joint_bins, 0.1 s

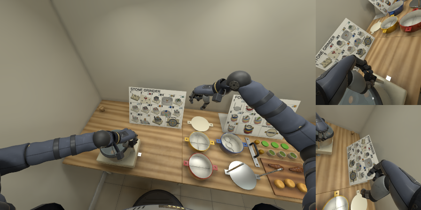R joints 47 51 -42 109 70 -71 -2, 530 -200 377, 0 0 -100, 70 71 0, 27, tips 14 18 124, 15 75 126, 6 44 74, -10 40 66, -22 39 60. L joints 44 57 -85 116 32 -38 32, 407 151 174, 0 0 -100, -71 70 0, 17, tips 15 -29 124, 24 -59 124, 5 -64 125, -10 -43 56, -22 -42 51. Torso joints 921. Base. Head 0 49. Camera 127 0 830, 66 0 -75, 0 -100 0

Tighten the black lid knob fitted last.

128 128 128 128 128 128 128 72 128 128 128 128 128 128 128 128 128 128 128 128 128 128 128 127 128 128 128 128 127 128 6 128 128 128 128 128 128 128 128 128 128 128 128 128 128 128 128 128 128 128 128 128
